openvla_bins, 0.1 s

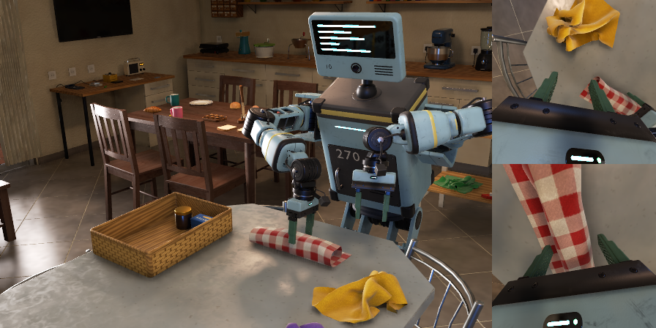R 167 219 1617, -5 97 23, -61 15 -78, 86. L 341 141 1440, -6 99 8, -95 -8 29, 60. Base. Camera 1685, -3 -95 -32

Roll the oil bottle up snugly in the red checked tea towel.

128 130 129 131 129 126 107 128 128 128 128 128 128 138 128 128 128
